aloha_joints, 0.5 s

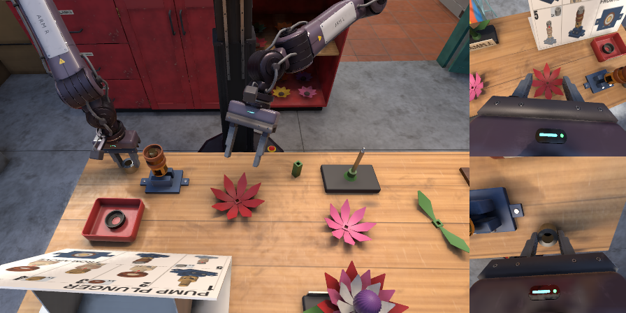R joints 54 55 -105 78 -42 -11 -64, 387 -358 28, 0 0 -100, -9 -100 0, 40. L joints 20 23 -55 95 -13 -50 -133, 517 -19 177, 56 -31 -77, -47 -88 0, 61. Torso joints 899. Base. Camera 927 -45 678, -64 1 -77, 6 100 -4
[0.348, 0.405, -0.958, 1.650, -0.233, -0.879, -2.319, 0.56, 0.944, 0.955, -1.838, 1.359, -0.729, -0.190, -1.113, 0.36, 0.899, 0.000, 0.000, 0.000]

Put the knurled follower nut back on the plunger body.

[0.348, 0.406, -0.957, 1.651, -0.233, -0.878, -2.319, 0.56, 1.051, 1.057, -1.833, 1.541, -0.844, -0.233, -1.203, 0.27, 0.899, 0.000, 0.000, 0.000]
